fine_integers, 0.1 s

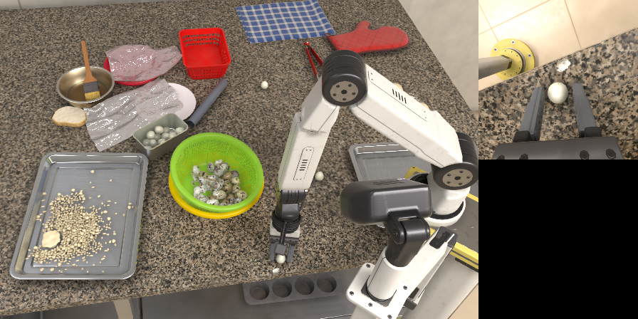R 351 208 25, -17 29 -94, 86 50 0, 32. Camera 105 828 1134, 35 -55 -76, -82 -57 5
35085,20816,2472,-14129,-24537,-2454,3200

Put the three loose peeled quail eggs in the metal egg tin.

34968,20909,2024,-14144,-24532,-2464,2900
